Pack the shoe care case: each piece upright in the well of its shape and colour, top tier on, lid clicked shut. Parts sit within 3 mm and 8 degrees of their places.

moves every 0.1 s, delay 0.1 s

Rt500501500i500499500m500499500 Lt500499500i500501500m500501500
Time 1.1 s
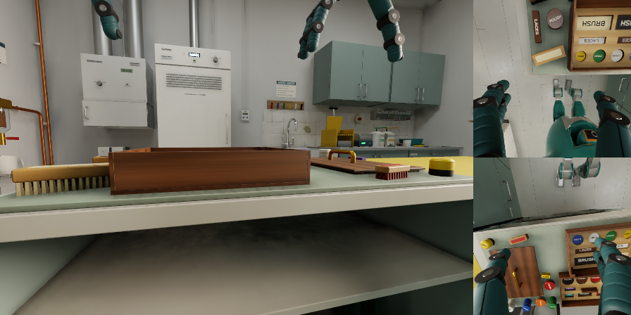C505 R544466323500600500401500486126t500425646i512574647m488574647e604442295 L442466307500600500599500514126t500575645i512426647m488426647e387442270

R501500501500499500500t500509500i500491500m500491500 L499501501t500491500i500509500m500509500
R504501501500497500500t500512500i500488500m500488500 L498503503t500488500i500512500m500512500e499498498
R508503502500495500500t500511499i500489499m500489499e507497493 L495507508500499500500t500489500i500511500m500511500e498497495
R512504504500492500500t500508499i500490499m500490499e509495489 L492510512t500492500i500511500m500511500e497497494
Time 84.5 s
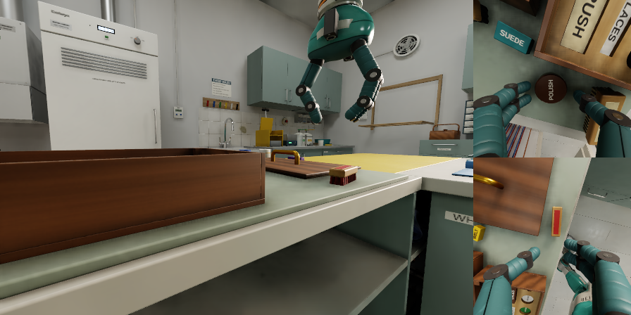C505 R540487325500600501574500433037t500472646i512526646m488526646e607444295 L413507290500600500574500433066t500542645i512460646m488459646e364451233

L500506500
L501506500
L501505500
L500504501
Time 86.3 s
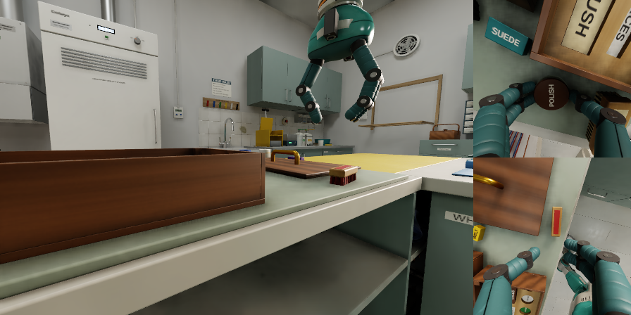C505 R540487325500600501574500433037t500472646i512526646m488526646e607444295 L413510290500600500574500433049t500533645i512467646m488467646e364452234

Lt500489498i500509499m500509499
hold
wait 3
L500496500
L500490500
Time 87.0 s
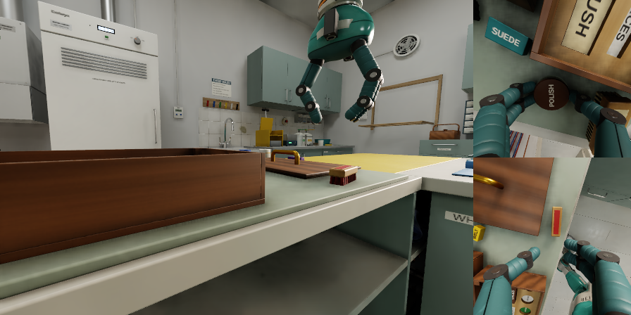C505 R540487325500600501574500433037t500472646i512526646m488526646e607444295 L413510290500600500574500433049t500533645i512467646m488468647e364452234

L500483500
L501476500e502493501
L504469503
L507466508500499500500
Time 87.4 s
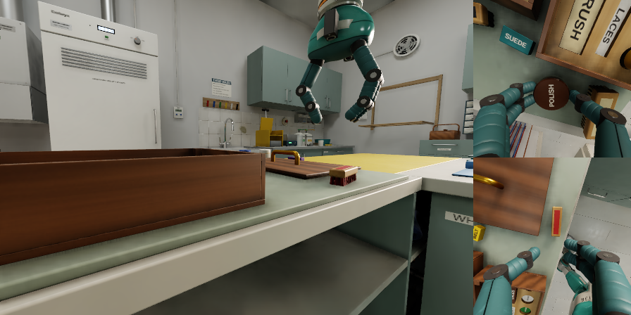C505 R540487325500600501574500433037t500472646i512526646m488526646e607444295 L414500291500600500574500433049t500533645i512467646m488468647e365450235

L514476518500494500500
L521488528500490500500
L525495533500489500500
L526498534500488500500
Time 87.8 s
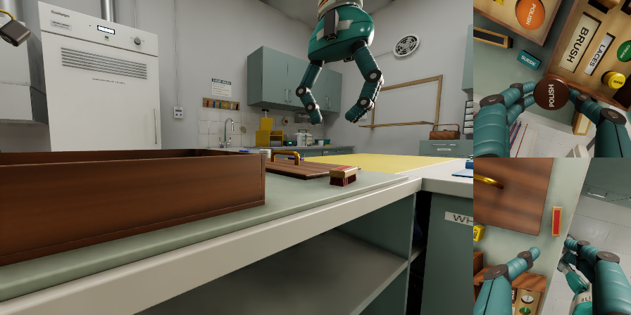C505 R540487325500600501574500433037t500472646i512526646m488526646e607444295 L422493302501600500582499442049t500533645i512468646m488468647e369452251

L526500533500488500500e520501540
L527500533500489500500
L527499534500489500500
L527500534500489500500
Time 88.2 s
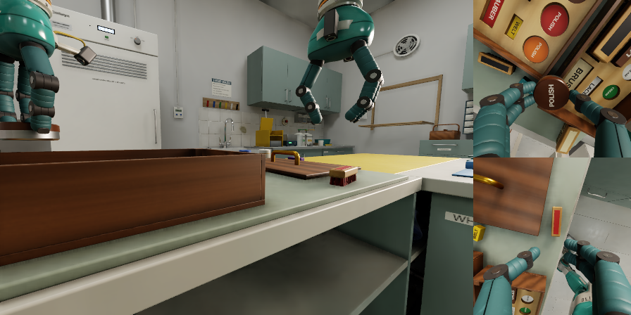C505 R540487325500600501574500433037t500472646i512526646m488526646e607444295 L434492316501600499591499458049t500533645i512468646m488468647e379452269

L527499533501489500500
L527499533501489500500
L527500533501489500500
L527501533501488500500
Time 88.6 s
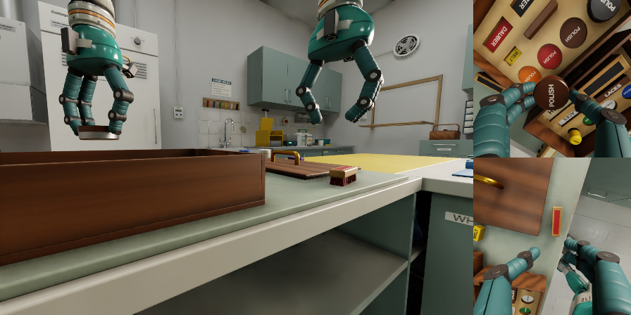C505 R540487325500600501574500433037t500472646i512526646m488526646e607444295 L446492331501600499596499474049t500533645i512468646m488468647e393453282

L526501532501488500500
L525503532501489500500
L523510528501491500500
L520519523501492500500
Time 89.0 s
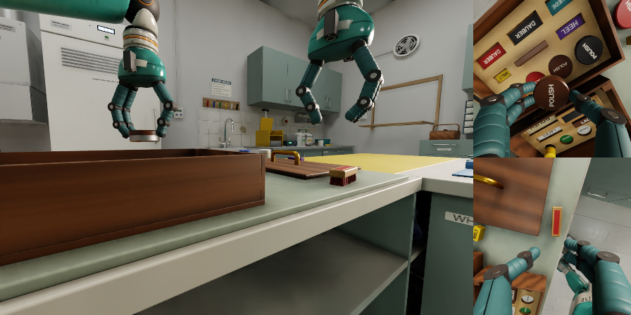C505 R540487325500600501574500433037t500472646i512526646m488526646e606444295 L457494345501600499600499490049t500533645i512468646m488468647e407454292

L512525514
L504526505500499500500
L500519500
L500511499
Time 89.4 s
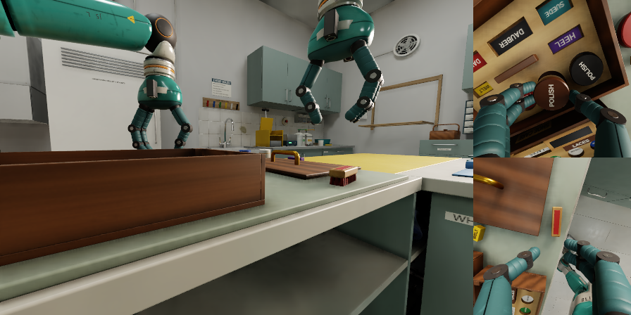C505 R539487325500600501574500433037t500472646i512526646m488526646e606444295 L460504348500600499600500494049t500533645i512468647m488468647e411458294

L500505499
hold
hold
hold
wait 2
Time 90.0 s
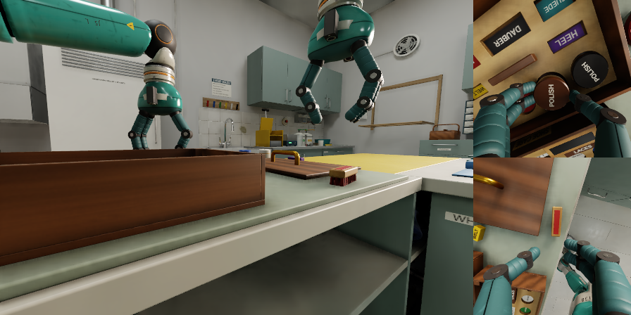C505 R540487325500600501574500433037t500472646i512526646m488526646e607444295 L460506348501600500600499494049t500533645i512468647m488468647e410459294

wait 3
L500500500
L501502500
L501503500
L501503500
L501503500
L500503500
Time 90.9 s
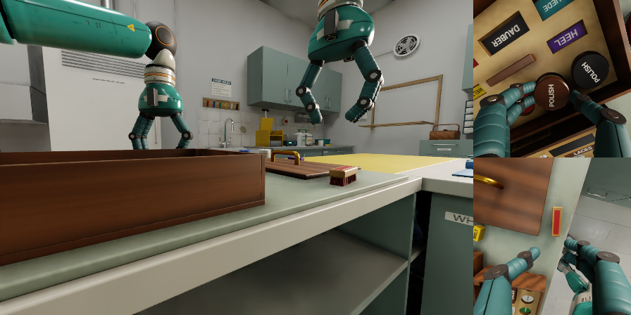C505 R540487325500600501574500433037t500472646i512526646m488526646e607444295 L461507348501600500600499494049t500533645i512468647m488468647e410460294

L500503500
L500503500
L500503500
L500503500
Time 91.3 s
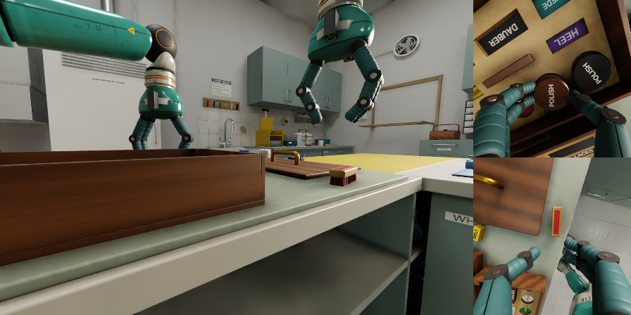C505 R540487325500600501574500433037t500472646i512526646m488526646e607444295 L461508348501600500600499494049t500533645i512468647m488468647e410461294

L500503500
hold
L500500500
hold
hold
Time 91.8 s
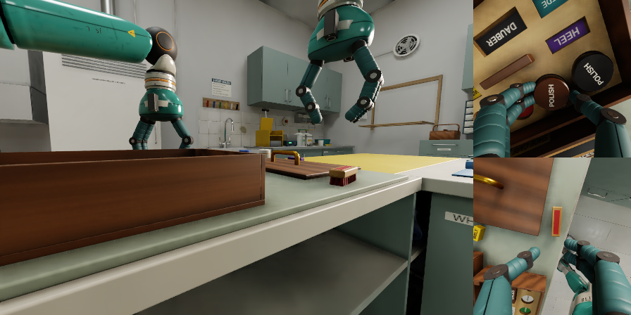C505 R540487325500600501574500433037t500472646i512526646m488526646e607444295 L461509348500600500600500494049t500533645i512468646m488468647e410461294

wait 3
Lt500492499i500507499m500507499
Lt500497500i500502500m500502500
Lt500501500i500499500m500499500
Lt500502500i500498500m500498500
Lt500503500i500497500m500496500
Li500497500m500497500
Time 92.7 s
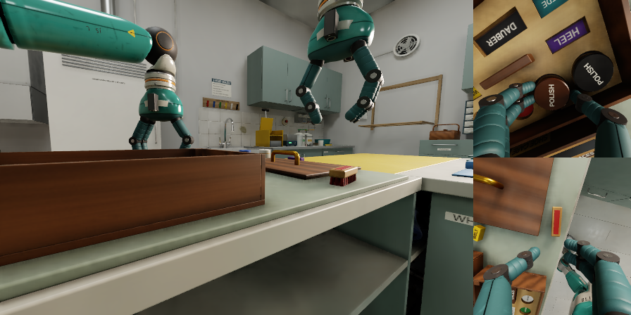C505 R540487325500600501574500433037t500472646i512526646m488526646e607444295 L461509348500600500600499494056t500537646i512464647m488464647e410461294

Li500498500
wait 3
L500496500
L500492500
L500485500
L499479500t500496500i500504500m500504500
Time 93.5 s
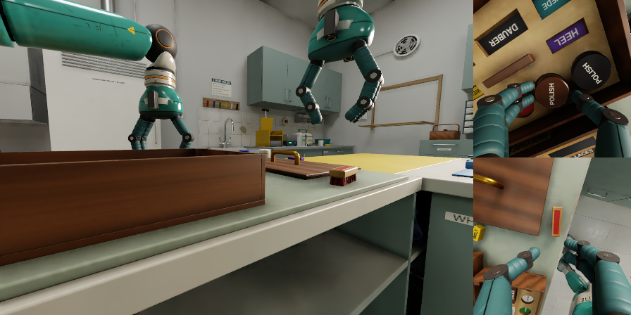C505 R540487325500600501574500433037t500472646i512526646m488526646e607444295 L461507348500600500600500494057t500537646i512464647m488464647e410459294

L491475500500503500500t500488500i500512500m500512500
L481475500500506500500t500497500i500503500m500503500
L470485500500510500500t500498500i500502500m500502500
L463495500500514500500t500498500i500502500m500502500
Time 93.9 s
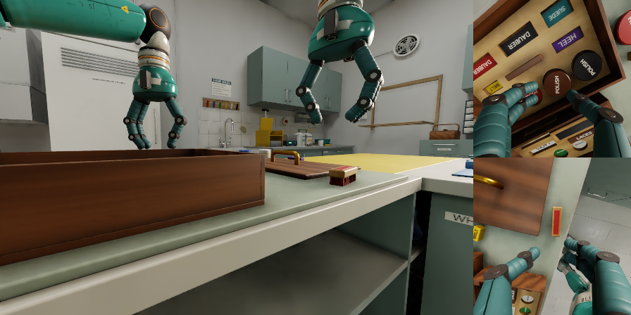C505 R540487325500600501574500433037t500472646i512526646m488526646e606444295 L455496348501600500599499488044t500531646i512470647m488470647e407455292

L459500499500515500500t500493499i500505499m500505499
L460500498500515500500t500496500i500503500m500504500
L460500498500515501500t500497499i500502499m500503499
L460499498500515501500t500494498i500505499m500505499
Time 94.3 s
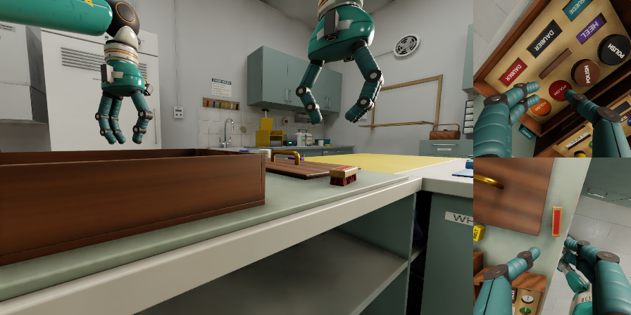C505 R540487325500600501574500433037t500472646i512526646m488526646e607444295 L437496348501600500594499465036t500527645i512473646m488474647e397456286

L459500498500515500500t500499500i500501500m500501500
L459500499500515500500t500496500i500503500m500503500
L459500500500515500500t500502501i500500501m500500501
L460500500500515500500t500498500i500502500m500502500
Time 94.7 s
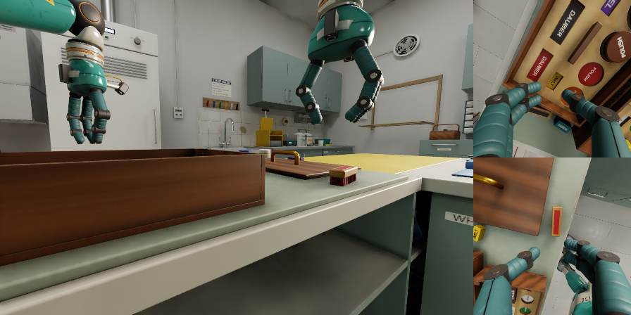C505 R539487325500600501574500433037t500472646i512526646m488526646e607444295 L419496347500600500583500445030t500523645i512476646m488476646e389456280

L458500500500514500500t500502500i500500501m500499500
L457500500500514501500
L458500500500515501500m500499500
L460501500500515500500t500501501
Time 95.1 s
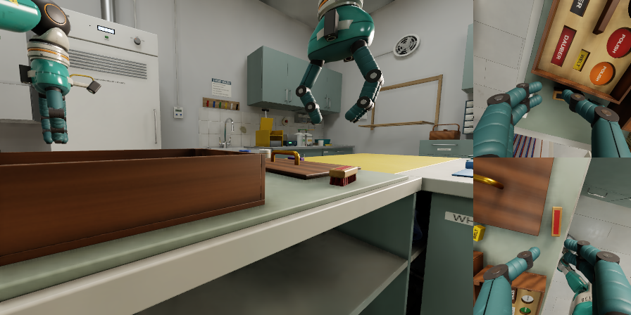C505 R540487325500600501574500433037t500472646i512526646m488526646e607444295 L400496347500600500569500428031t500524645i512476647m488476646e385456276

L464505500500515500500
L468509500500514501500
L479515499500508501500
L490519499
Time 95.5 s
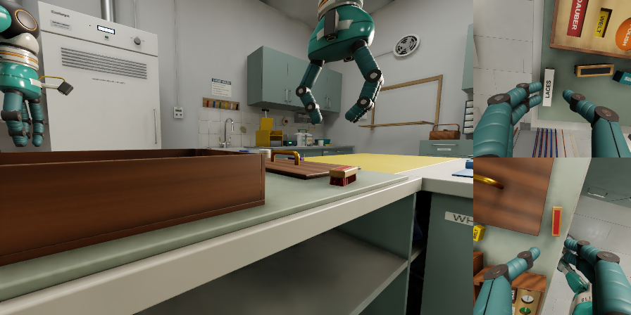C505 R540487325500600501574500433037t500472646i512526646m488526646e607444295 L385499347500600500553500415032t500525646i512476647m488476646e383458275

L496517500
L499511500
hold
hold
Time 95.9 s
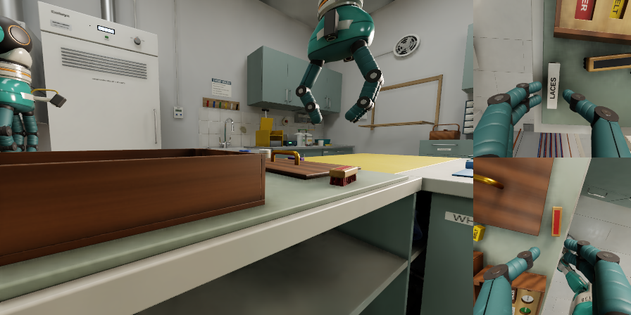C505 R540487325500600501574500433037t500472646i512526646m488526646e607444295 L383505347500600500552500415032t500525646i512476647m488476646e382460274

hold
L500500500
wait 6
L500501500
L500503499
L500505499
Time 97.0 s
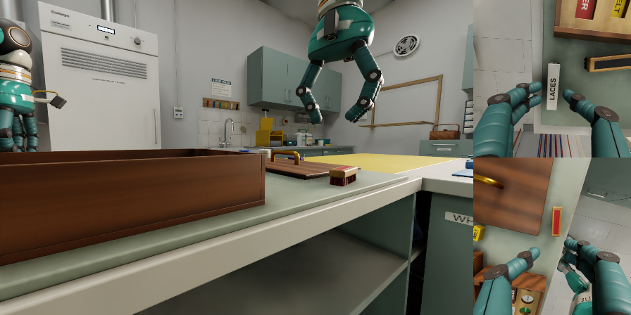C505 R540487325500600501574500433037t500472646i512526646m488526646e607444295 L383506347500600500552500415032t500525646i512476647m488476646e381461274

L499505500
L499506500
L500506500
L500506499
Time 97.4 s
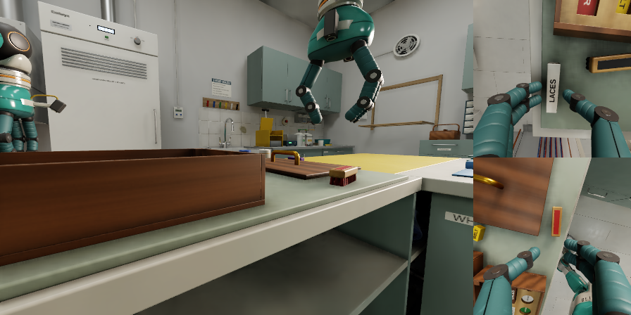C505 R540487325500600501574500433037t500472646i512526646m488526646e607444295 L383508347500600500552500415032t500525646i512476647m488476646e381462273

L500506499
L500506499
L500505500
L499503500
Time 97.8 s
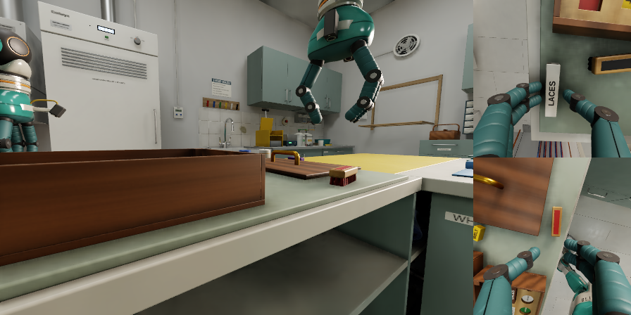C505 R540487325500600501574500433037t500472646i512526646m488526646e607444295 L383511347500600500552500415032t500525646i512476647m488476646e380463273

hold
L500501500
hold
hold
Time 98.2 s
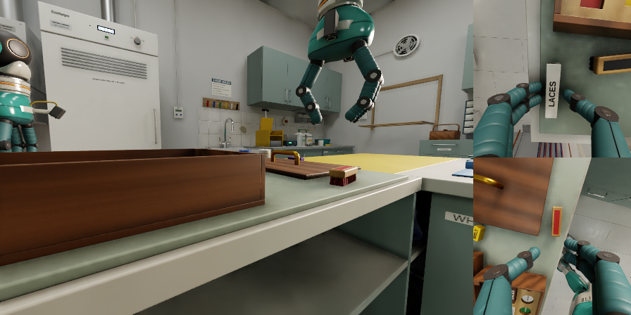C505 R540487325500600501574500433037t500472646i512526646m488526646e607444295 L383511347500600500552500415032t500525646i512476647m488476646e380463273

Lt500496499i500504499m500503500
Lt500494499i500506499m500505500
Lt500495500i500506500
Lt500496500i500505500m500505500
Lt500496500i500504500m500504500
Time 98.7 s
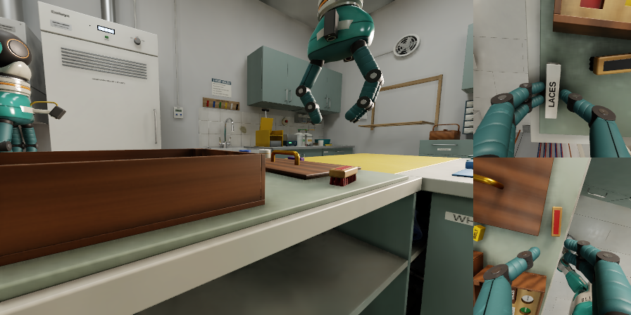C505 R540487325500600501574500433037t500472646i512526646m488526646e607444295 L383511347500600500552500415021t500520645i512482647m488481646e380463273

Lt500495500i500505500m500504500
Lt500501500i500505500m500505500
Lt500499500i500501500m500501500
Lt500494498i500504498m500503499
Lt500488496i500506497m500505498
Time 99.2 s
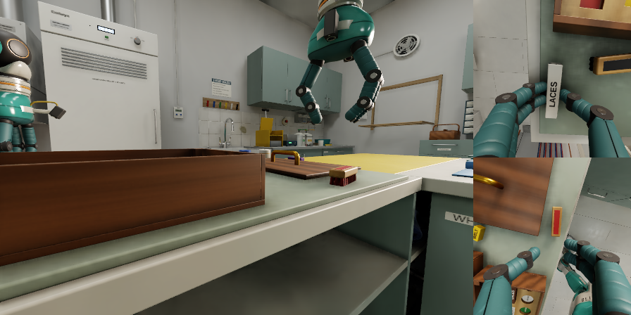C505 R540487325500600501574500433037t500472646i512526646m488526646e607444295 L383511347500600500552500415018t500519646i512484647m488484647e380463273

Lt500488495i500507497m500507497
Lt500488496i500509497m500508497
Lt500489496
hold
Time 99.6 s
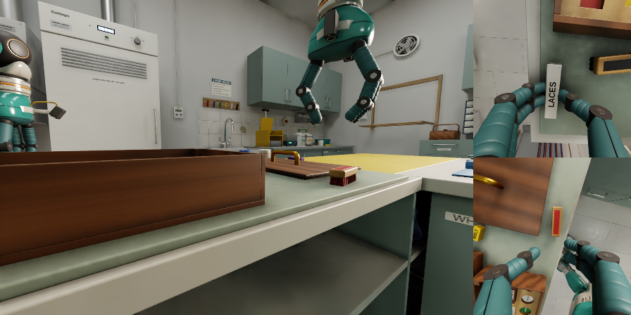C505 R540487325500600501574500433037t500472646i512526646m488526646e607444295 L383511347500600500552500415015t500516645i512484647m488484646e380463273

hold
L500496500
L499491500
L500484499
L501478499
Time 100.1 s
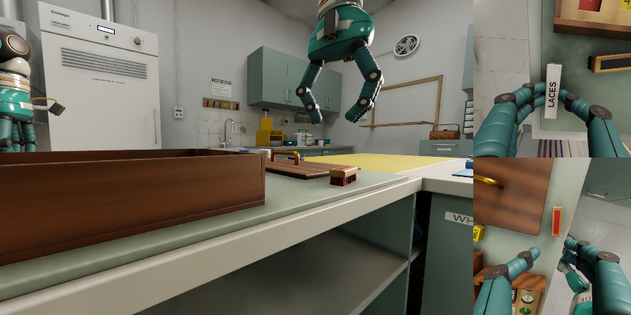C505 R540487325500600501574500433037t500472646i512526646m488526646e607444295 L383507346500600500552500415015t500516645i512484647m488484646e381461273

L501470499
L504467497
L513471490e498485492
L523480482
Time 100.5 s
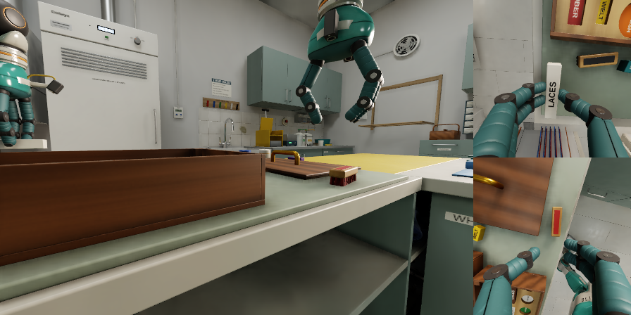C505 R540487325500600501574500432037t500472646i512526646m488526646e607444295 L385495345500600500552500415015t500516645i512484647m488484646e382457273

L529491477
L531499476
L531500476
L531500476
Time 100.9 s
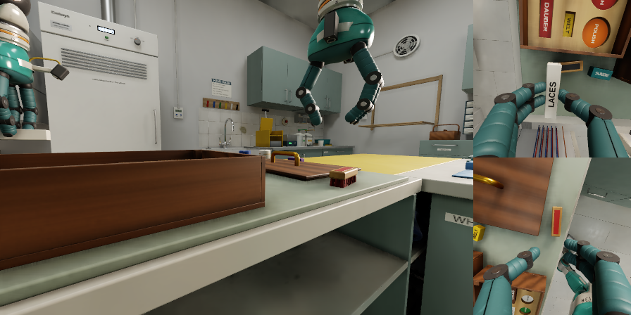C505 R540488325500600500574500433037t500472646i512526646m488526646e607444295 L399492334499600500552501415015t500516645i512484647m488484646e377455266

L531501476
L530501476
L530501474
L531501473
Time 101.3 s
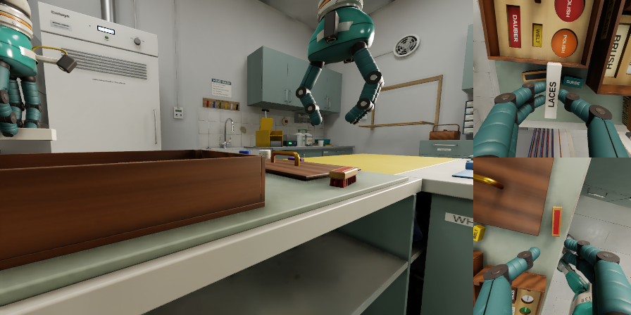C505 R540488325500600500574500433037t500472646i512526646m488526646e607444295 L413493323499600500552501415015t500516645i512484647m488484646e374454262

L532501474
L531500474e500494497
L531500474
L530500474
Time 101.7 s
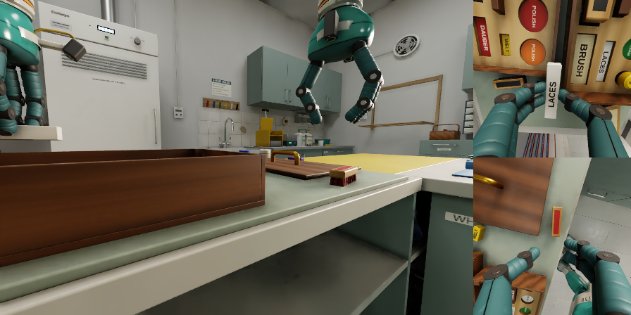C505 R540488325500600500574500433037t500472646i512526646m488526646e607444295 L426493311499600500552500415015t500516645i512484647m488484646e374452261

L531499475
L531499476
L531500475
L530503475499499500500
